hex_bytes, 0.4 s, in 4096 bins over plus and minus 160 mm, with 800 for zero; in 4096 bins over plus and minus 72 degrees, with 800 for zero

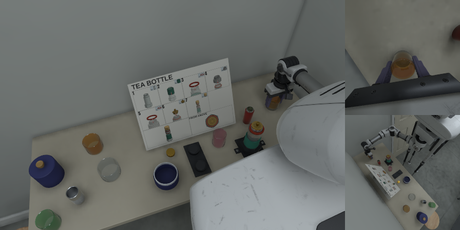R 415 918 761, 0 100 0, -95 0 -30, 53. Base. Camera 951, -5 79 61, 100 6 0

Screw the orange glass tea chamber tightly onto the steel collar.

7EF8046A48008008009AF800800800
